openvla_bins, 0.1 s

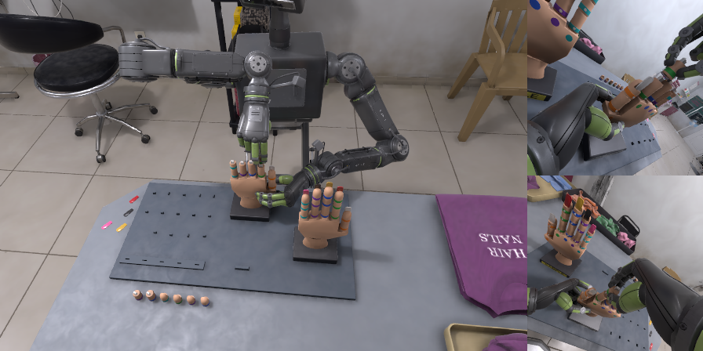R -6 -51 882, 2 72 69, -10 69 -71, 9, tips 15 36 123, 23 58 124, 5 61 125, -10 43 56, -22 42 51. L -7 43 986, -98 4 21, 11 -74 66, 22, tips 15 -29 124, 24 -66 125, 6 -66 126, -11 -43 56, -22 -41 51. Base. Camera 871, -4 -66 -75

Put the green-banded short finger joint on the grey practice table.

128 126 126 128 128 128 0 127 122 131 129 131 130 128 131 130 128 129 128 128 128 128 128 128 128 128 128 128 18 128 128 128 128 128 128 128 128 128 128 128 128 128 128 128 128 128 128
